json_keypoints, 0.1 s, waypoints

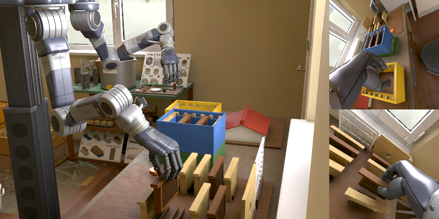R 464 -451 150, 7 5 -100, 97 -26 5, 15, tips 16 30 124, 21 61 126, 4 61 125, -13 59 122, -27 58 110. L 405 311 242, 0 -1 -100, -22 98 -1, 29, tips 15 -25 124, 21 -69 126, 4 -69 126, -12 -69 121, -28 -71 109. Base. Camera 550 -1387 605, -9 95 -28, 100 9 -2
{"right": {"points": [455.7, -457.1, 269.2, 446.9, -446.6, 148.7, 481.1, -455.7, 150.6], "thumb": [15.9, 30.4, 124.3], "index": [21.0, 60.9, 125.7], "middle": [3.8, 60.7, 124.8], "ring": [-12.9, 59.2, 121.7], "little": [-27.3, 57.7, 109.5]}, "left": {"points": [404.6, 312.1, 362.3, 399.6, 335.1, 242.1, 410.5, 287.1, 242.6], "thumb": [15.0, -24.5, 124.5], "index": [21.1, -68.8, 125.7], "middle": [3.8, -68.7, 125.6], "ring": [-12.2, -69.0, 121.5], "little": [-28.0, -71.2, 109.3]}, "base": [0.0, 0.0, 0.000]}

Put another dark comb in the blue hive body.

{"right": {"points": [457.5, -455.9, 271.3, 454.7, -448.6, 151.1, 474.6, -453.7, 152.1], "thumb": [14.9, 45.4, 120.3], "index": [20.0, 51.9, 122.7], "middle": [3.8, 58.7, 124.8], "ring": [-12.1, 56.4, 121.5], "little": [-27.4, 57.6, 109.5]}, "left": {"points": [404.9, 312.4, 361.9, 399.9, 335.3, 241.6, 410.7, 287.4, 242.1], "thumb": [14.9, -24.6, 124.5], "index": [21.1, -68.7, 125.7], "middle": [3.8, -68.6, 125.7], "little": [-28.0, -71.1, 109.3]}, "base": [0.0, 0.2, 0.000]}
